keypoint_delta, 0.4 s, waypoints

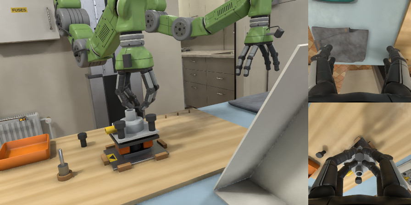R -53 153 586, 0 100 0, 95 0 -30, 11, tips 18 -13 146, 18 13 147, -18 13 147, -18 -13 146. L 366 127 836, 0 100 0, -91 0 -41, 126, tips 18 74 147, 18 -74 147, -18 -74 147, -18 74 147. Base. Camera 280, -2 25 97, 100 9 0

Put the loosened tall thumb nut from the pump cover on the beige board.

R499505500519501525483501476t500500500i500500500m500500500r500500500 L500500500500500500500500500
